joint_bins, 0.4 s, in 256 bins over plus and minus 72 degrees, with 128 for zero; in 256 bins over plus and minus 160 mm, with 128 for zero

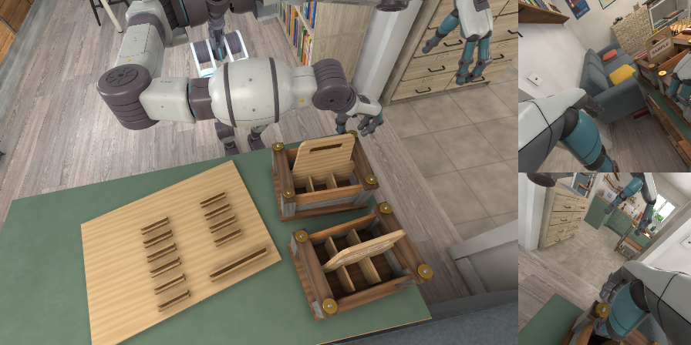R joints 132 16 -92 91 101 -51 -10, 713 233 918, 2 3 -100, 13 99 4, 40, tips 21 28 154, 33 88 154, 9 88 154. L joints 83 72 -13 110 72 -93 24, 679 498 1046, 0 1 -100, -100 -1 0, 119, tips 21 14 152, 30 -130 154, 6 -130 154. Torso joints 280. Camera 1089 -155 1523, -49 11 -86, 34 94 -7

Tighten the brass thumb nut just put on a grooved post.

115 116 146 101 155 89 51 87 128 128 128 128 128 128 128 128 128 128 128 128 128 128 128 128 255 128 128 128 128 128 128 128 128 128 128
